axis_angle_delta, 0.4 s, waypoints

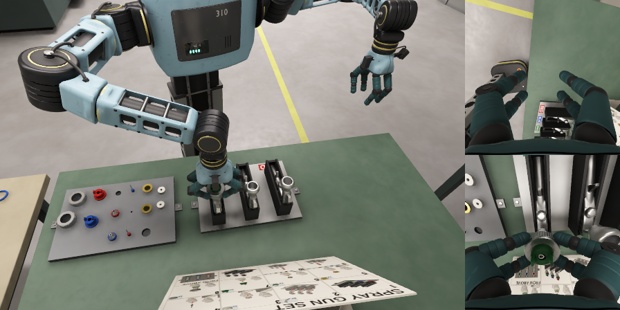R 473 -124 122, 0 0 -100, 30 95 0, 27, tips 19 -22 110, 19 21 109, -19 21 110, -19 -21 110. L 380 401 216, 9 -1 -100, 99 -9 9, 49, tips 19 33 131, 19 -33 131, -19 -33 131, -19 33 131. Base. Camera 830 -237 715, -59 26 -77, 40 92 1

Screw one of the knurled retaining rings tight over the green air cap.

right position: 0.0 -0.1 0.0; rotation: -0.02 0.01 1.00 5.9; gripper: 3.9; thumb: 0.0 -0.6 0.3; index: 0.0 0.8 0.3; middle: 0.0 0.7 0.2; ring: 0.0 -0.7 0.2
left position: 0.0 0.0 0.0; gripper: 4.9; thumb: 0.0 0.1 0.0; index: 0.0 -0.1 0.0; middle: 0.0 -0.1 0.0; ring: 0.0 0.0 0.0
base: 0.0 0.0 0.0
